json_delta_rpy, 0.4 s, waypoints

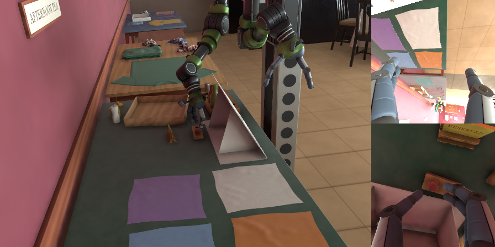R 343 225 74, 0 -2 -100, 37 -93 2, 40, tips 0 -29 145, 12 28 146, -12 28 146. L 67 557 343, 19 42 -89, -97 23 -9, 126, tips 0 75 145, 12 -74 147, -12 -74 147. Base. Camera 511 1633 743, -7 -90 -42, -99 11 -7

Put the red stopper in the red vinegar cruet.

{"right": {"position": {"x": -0.4, "y": 0.6, "z": -25.2}, "grip": 0.20, "thumb": {"thumb_x": 0.0, "thumb_y": 7.3, "thumb_z": -1.2}, "index": {"index_x": 0.0, "index_y": -5.2, "index_z": -0.6}, "middle": {"middle_x": 0.0, "middle_y": -4.3, "middle_z": -0.6}}, "left": {"position": {"x": 0.1, "y": 0.4, "z": -0.2}}, "base": {"forward": -0.1, "left": -0.1, "turn_left": 0.0}}
